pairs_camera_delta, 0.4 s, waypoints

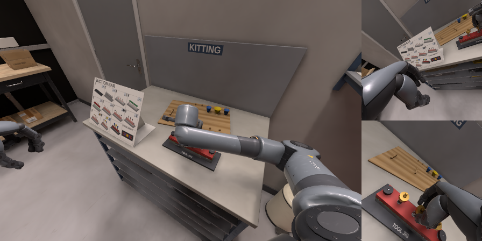R 50 76 633, -1 78 62, 45 -55 70, 23, tips 16 27 123, 25 65 124, 6 66 125, -13 42 57. L -404 91 340, 0 78 62, 0 62 -78, 32, tips 17 -22 124, 26 -71 124, 6 -71 124, -13 -40 67. Base. Head -17 38. Camera 1412, 0 -78 -62

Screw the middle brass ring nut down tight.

R: position x=+1 y=-1 z=+0 rotation rx=+0.0 ry=+0.8 rz=+0.0 grip=+8 thumb thumb_x=+1 thumb_y=-3 thumb_z=-1 index index_x=+0 index_y=+4 index_z=+0 middle middle_x=+0 middle_y=+5 middle_z=-1 ring ring_x=+0 ring_y=+0 ring_z=+0 | L: position x=+1 y=+0 z=-1 grip=-1 thumb thumb_x=+0 thumb_y=+0 thumb_z=+0 index index_x=+0 index_y=+0 index_z=+0 middle middle_x=+0 middle_y=+0 middle_z=+0 ring ring_x=+0 ring_y=+0 ring_z=-1
